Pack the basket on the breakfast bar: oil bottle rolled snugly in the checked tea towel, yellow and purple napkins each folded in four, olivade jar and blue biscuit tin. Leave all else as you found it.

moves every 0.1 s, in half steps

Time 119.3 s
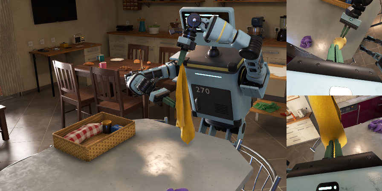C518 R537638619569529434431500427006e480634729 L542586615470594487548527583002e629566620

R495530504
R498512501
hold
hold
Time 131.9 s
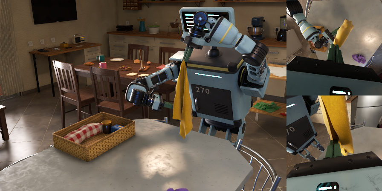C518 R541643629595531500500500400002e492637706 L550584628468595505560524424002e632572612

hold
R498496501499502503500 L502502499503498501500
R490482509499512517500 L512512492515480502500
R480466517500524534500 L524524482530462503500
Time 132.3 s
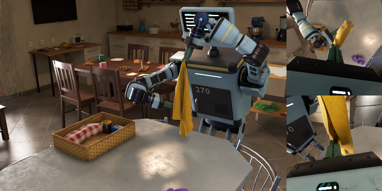C518 R540642630593536496496500400002e490635708 L551585628467594507564528429002e634574611

R477458522500528540500e456432560 L528528476539452504500
R476458522500528540500 L528528476539450504500e558534463
R474458523501528542500 L526528477539452504500e561532468
R471454522501530542500 L526526477539452504500e564532471
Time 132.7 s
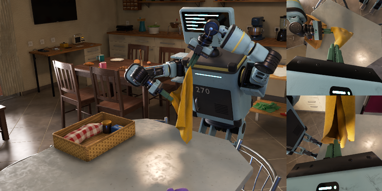C518 R535632635575562478475496403002e482620720 L557591623458589520582546467002e646581603

R472458524500530540500 L526530475539452504500
R472454524500528540500 L526526475537452505500
R470456524501528542500 L528528475539452504500
R470452524501528542500 L528526475539452504500
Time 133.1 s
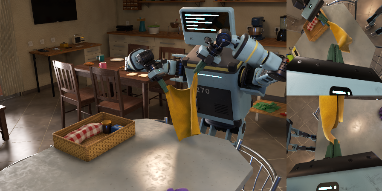C518 R529623640547581464457485411002e481605729 L562597617446580527584552513002e661590597

R470452526501528542500 L525526473539452504500e567530494
R469450527501528542500 L525526473539450504500e571528499
R469450527501528542500 L527526473537450505500e570532501
R470450526500528540500 L525526471535454504500e560528504
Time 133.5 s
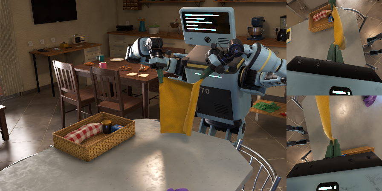C518 R522612646511590458446470421002e484591733 L568603612433570526569545557002e676597597

R479466519500520527500 L517518480526468502500e544518505
R487480512501512516500 L510510486515482502500
L505506490
hold
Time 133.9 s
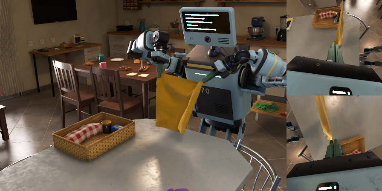C518 R520607649494590458443462427002e487585734 L570606609427564524558537573002e682600597

L506500494499498496500
R495500504
hold
hold
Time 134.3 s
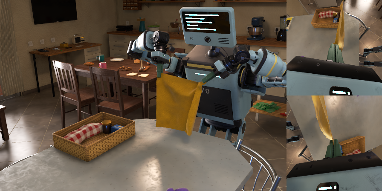C518 R520607649494590458443462427002e487585734 L570606609428565524557536573002e682600597

hold
hold
hold
hold
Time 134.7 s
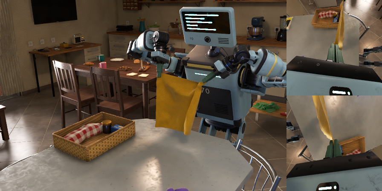C518 R520607649494590458443462427002e487585734 L570606609428565524557536573002e682600597

hold
hold
hold
hold
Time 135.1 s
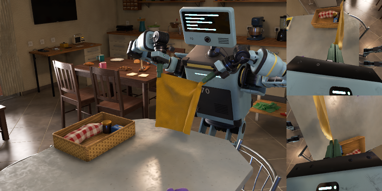C518 R520607649494590458443462427002e487585734 L570606609428565524557536573002e682600597

hold
hold
hold
hold
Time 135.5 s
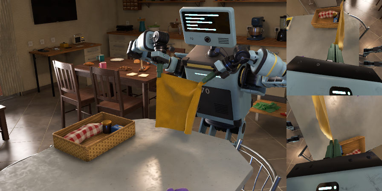C518 R520607649494590458443462427002e487585734 L570606609428565524557536573002e682600597

hold
hold
hold
hold
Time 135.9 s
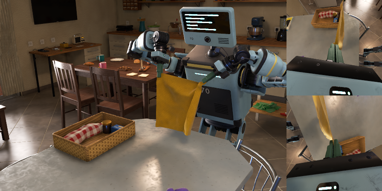C518 R520607649494590458443462427002e487585734 L570606609428565524557536573002e682600597

hold
hold
hold
hold
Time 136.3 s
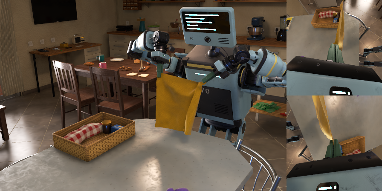C518 R520607649494590458443462427002e487585734 L570606609428565524557536573002e682600597

hold
hold
hold
hold
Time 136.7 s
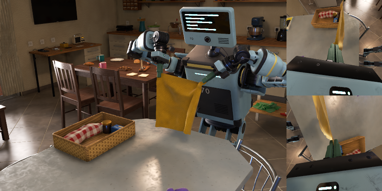C518 R520607649494590458443462427002e487585734 L570606609428565524557536573002e682600597

hold
L506498492499496496500
L504498492513478489500
R496500501 L503500495530460482500
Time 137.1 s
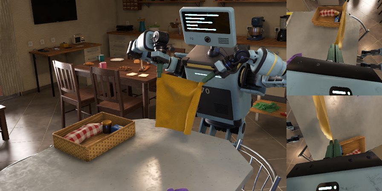C518 R520607649493590458443462427002e487585734 L570606609428566522550528582002e682599597

R498500501 L501500497538450480500
R500502500 L501498497540448479500e499472509
R500502500 L499498498540448481500
L499498498540448481500
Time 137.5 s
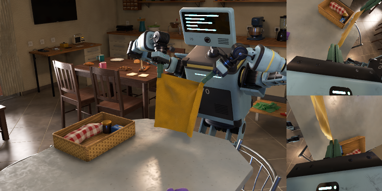C518 R520607649493590458443462428002e487585733 L569606609430570515516495599002e681594599

R499498498 L500498500540448481500
R501500497 L498500501540448481500e493468511
L498500501541448483500
R502502499 L499498503539446485500
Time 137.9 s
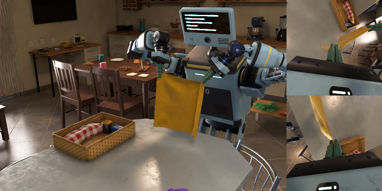C518 R520607648493591458443462427002e487585733 L569606609434575510475466591002e680589601

L499500503539446485500
L499500503538446486500
L500500500538444488500
L500498500537442491500
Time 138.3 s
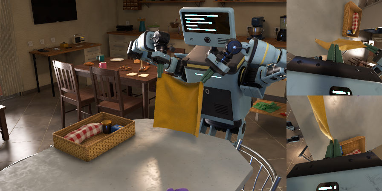C518 R521607648494591458443462427002e487585733 L569606610439579505438448559002e678584602

L501500497535442491500e491486505
R498500501 L502500499535442491500e489496499
L502502499536442493500
R498500501 L501502497534442494500
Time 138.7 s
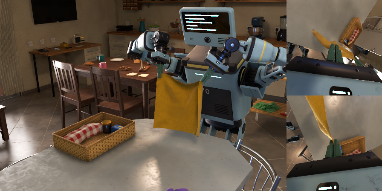C518 R520607648494591458443462427002e487585733 L569606609443582499419443513002e676582603

R499498503 L503498497534442494500e490494501
R497500503 L504498499534440494500e486500496
R497500503 L502502499534440494500
R496500501 L501500497532440496500e489490504
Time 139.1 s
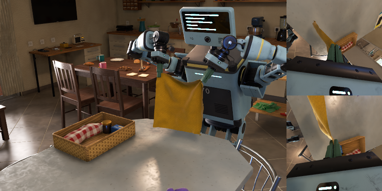C518 R520607649494591458443462427002e487585734 L570606609448585495422450462002e673580603

R497502503 L504502499532440496500e487498500
L504500499530442495500
R499498503 L502500499520458498500
L502500499512476498500
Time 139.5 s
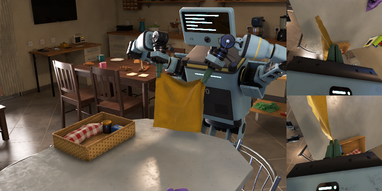C518 R519607649494591458443462427002e487585734 L571606609452587492441461429002e671579604

hold
hold
L500500500500500500500
hold
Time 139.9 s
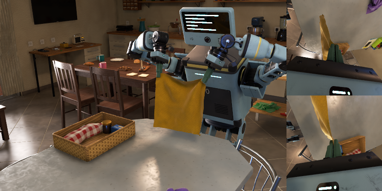C518 R519607649494591458443462427002e486585734 L571606608453588492443463427002e671579604

hold
hold
hold
hold
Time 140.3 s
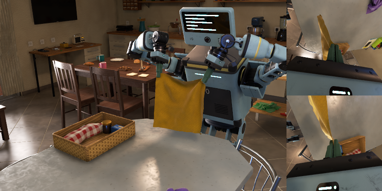C518 R519607649494591458443462427002e486585734 L571606609453588492442463427002e671579604

hold
hold
hold
hold
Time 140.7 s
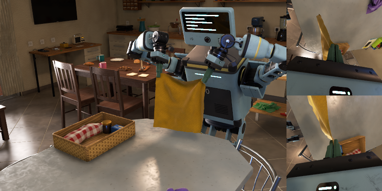C518 R519607649494591458443462427002e486585734 L571606609453588492442463427002e671579604

hold
hold
hold
hold
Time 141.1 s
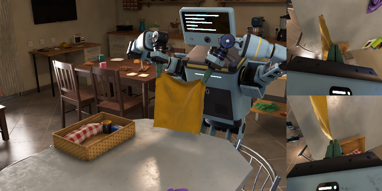C518 R519607649494591458443462427002e486585734 L571606609453588492442463427002e671579604

hold
R483536480 L485534478496506499500
R466572458e488534487 L469570455491514499500
R457588449e488538483 L459590444491518499500
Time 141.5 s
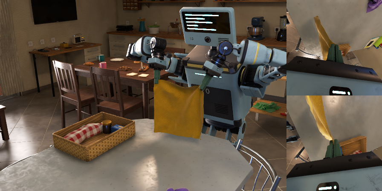C518 R515617644494591459442463427002e485589733 L567615603453588492437460433002e669582602

R457584449e489538485 L460584446492516500500
R460582452 L463580449492512500500
R459580450497500503500 L460578447
R459578448 L457578444496502501500e466532486
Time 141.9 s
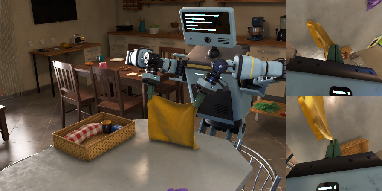C518 R505635633493590458443462428002e483598728 L558633591452588492432458440002e662591597

R455580445497500503500 L457580442497500503500e467532487
R457578444 L457578442495500504500e462534487
R458582446496500501500e502530479 L457582444e457542488
R458574446494500502500e506538467 L457576444497500503500e456542493
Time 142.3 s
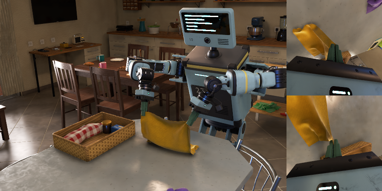C518 R496652620492589456443459428002e484606721 L548651579451587491433456441002e654599595

R459568448495500504500e509544463 L459568448495500504500
R472556463 L470554463
R483532478 L483532478
R493508492 L495508491499498503500
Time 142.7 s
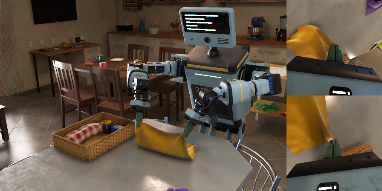C518 R490662613491589455444458429002e485613715 L543661572450586489433454442002e646605594

L500502500
hold
hold
hold
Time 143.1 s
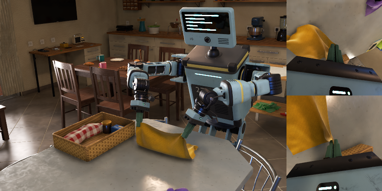C518 R490662613491589455444458429002e485613715 L543661572450586489434453442002e646606594

hold
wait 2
R517464522502500499500 L518464524504498499500
R535426546503500497500 L538426547508496498500
R543408558505500496500 L547408556507496496500
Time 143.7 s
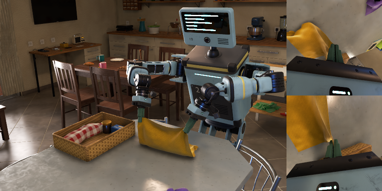C518 R494655618491589455443459429002e484610718 L546653576450586490434455439002e651602594

R544414560507500496500e496452533 L545414557509496495500e539450511
R541414556507500496500e499452530 L543416556509494495500
R543414556506500494500e501454529 L545416555509494495500
R546418559506500494500e503454529 L548418560511494494500
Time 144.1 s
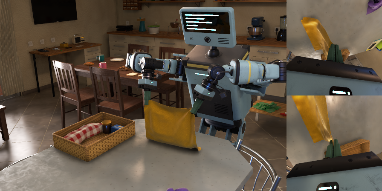C518 R503636630494591459442464427002e484600725 L556635588453588493436461434002e660591597

R550420564508500493500 L552422565513494494500
R553426567510500493500 L555426569515492493500
R556434571512500492500 L554434571516492491500
R556452572510500493500 L556452572514492491500
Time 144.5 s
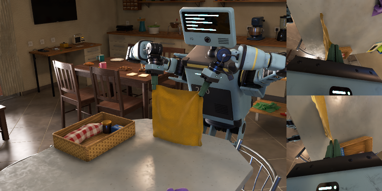C518 R515620645499594465441471425002e485592731 L568619603458591499438471427002e667584600

R556472571508500493500e501478531 L556474572512494492500e536480516
R553496567508500493500e499486530 L552496565509496495500
R543514556 L543516556507498496500
R517532522 L515534520504500499500
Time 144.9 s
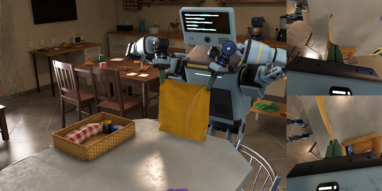C518 R526618659502595469440477424002e484589737 L579617617461592503440478423002e675582603

R489544487500500500500 L487544485500500500500
R468542460498500501500 L468540460496500501500
R461534449497500503500 L460532447495500504500
R458522446493500504500 L457522444494502506500
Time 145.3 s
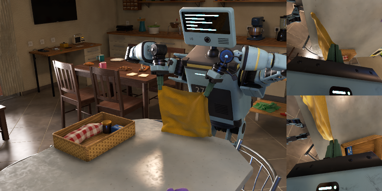C518 R520627652502595469440476424002e483594734 L574625610460592502440476424002e672586600

R455514443491500505500e502508479 L454514441491502505500e470506493
R452512440494500506500e505504475 L452510440491502505500e463502495
R451512438494500506500e506508471 L451512438491502505500e462508493
R450520436494500506500e505514469 L450518434492502507500e463516491
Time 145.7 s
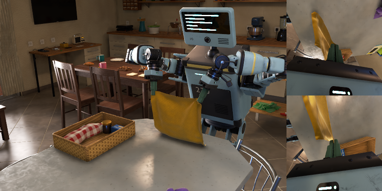C518 R510630640498593464441470425002e484596729 L563628598457590498439469427002e664588598

R450530434492500507500e505518469 L450528434492504507500e462518491
R450550436491500505500e502528472 L450550436489506506500
R452568440493500504500 L453566437489508504500
R455578443493500504500 L454578441489508504500
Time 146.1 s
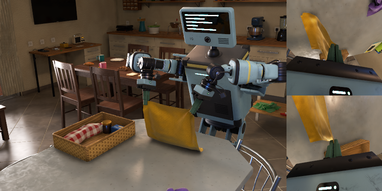C518 R499640626495591459442464427002e484602722 L553638584454588494437462432002e655593596

R457584444494500506500 L455584443489508506500
R457586444494500506500 L457586444487508506500
R460582447493500504500 L460580447489508504500e458546494
R472560465 L472560463492506502500e468532498
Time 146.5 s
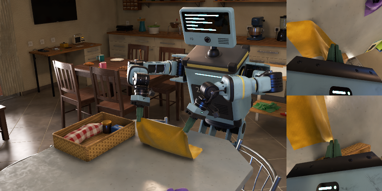C518 R490658614492589456444459428002e486612714 L543656572451586490434456439002e646604594

R483532480 L483534478494504502500e481516500
R494510494499500503500
L500502500
R502500499
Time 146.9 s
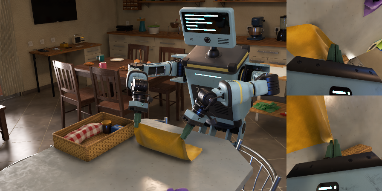C518 R488662611490589455444458429002e486615713 L541661569450586489433453442002e644606594

hold
hold
hold
hold
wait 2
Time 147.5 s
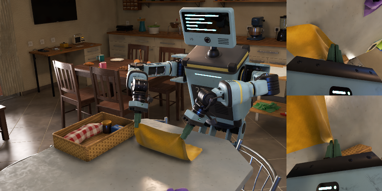C518 R488662611491589455444458429002e486615712 L541661569450586489433454442002e644606594

R522508524494500502500e486494529 L527510531495502504500
R545518551491500505500e475494554 L555522562489502506500
R556520566490500507500 L569526581488504508500
R557526568488500510500 L568530581488504508500
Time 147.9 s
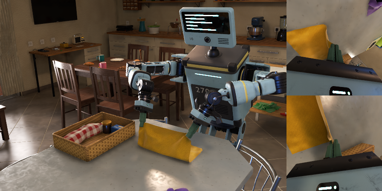C518 R496665620487586450446452431002e482614721 L551664580446583484435447446002e657604593

R554538565485500511500 L561542573484502509500
R551546562481498514500 L555552569483502512500
R543546551481498514500 L550560564480502515500e555570495
R536544541481500514500 L545562557478500515500e549602497
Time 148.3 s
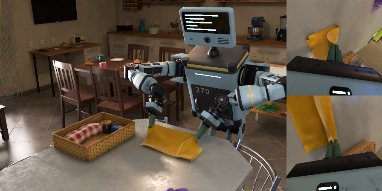C518 R506674633479577439452438438002e479620731 L563675595439575475439435455002e670612592

R529550533481500514500 L537560543481500514500e541606504
R524554530483500512500 L527558531488500510500e533594511
R519552526488500508500 L518558524494500506500e523582514
R514544517491500505514 L514554517497500503515e517570515
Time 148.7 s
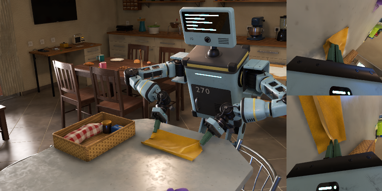C518 R512686640472567431457427446002e479630734 L570688604433567468445426461002e677633594

R509526510 L509534510498500501514e512548511
R507504508500500500511 L508508506500500500514e511522507
R511476528514500491500 L525474519508500493500e523500505
R518452549528500481503 L544446534519500486503e530472503
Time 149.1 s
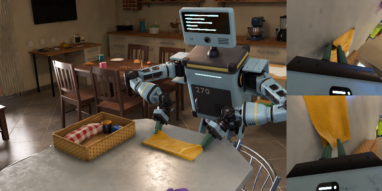C518 R514687643473569433456429445018e478631736 L573690606434569469444428460018e681639596

R513446542532504475500 L541436523524502478500
R502452518531508473500 L525436499527504473500
R496456499530514474509e502468487 L515436483526504471504
R504462480525532473500 L514440471517510467500e481454491
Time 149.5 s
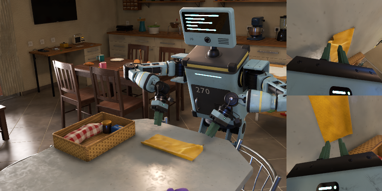C518 R515676649485586451441452435030e478620737 L580676607448584484432448449023e683627595

R516472464521550473510 L516446464506518465503
R523482453516560476500 L515458462499520469500
R526490450513564481511 L511468463496518474503
R528494449513566481500 L510474465494516475500
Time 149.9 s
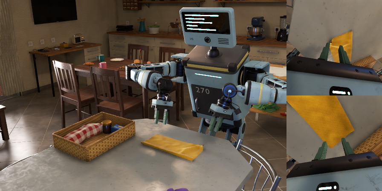C518 R520672640485594469412473462051e483619719 L583666599467594490415466459029e678621593

R528492449511566482510 L511474467492516475504
R529492451511564482500e546494425 L511472467493518477500
R531492451511564482510e547494431 L510472465493518477503
R530492449512566484500e550498434 L510474465493516477500
